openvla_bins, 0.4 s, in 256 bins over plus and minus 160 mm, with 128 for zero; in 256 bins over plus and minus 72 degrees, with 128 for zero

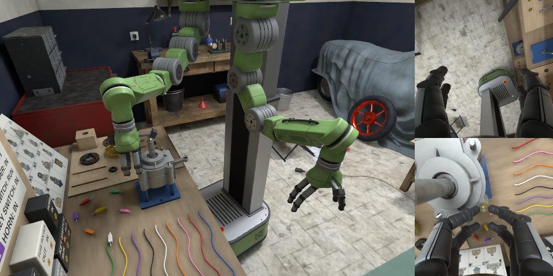R -238 99 771, 1 85 52, 21 51 -84, 14, tips 18 -14 146, 18 16 147, -18 16 146, -18 -16 146. L 344 208 756, 1 85 52, -100 2 -2, 126, tips 18 74 147, 18 -74 147, -18 -74 147, -18 74 147. Base. Camera 645, -1 -85 -52

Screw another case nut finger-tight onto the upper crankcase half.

130 130 124 128 101 111 32 128 128 128 128 128 128 128 128 128 128 128 128 128 128 128 128 128 128 255 128 128 128 128 128 128 128 128 128 128 128 128 128 128 128
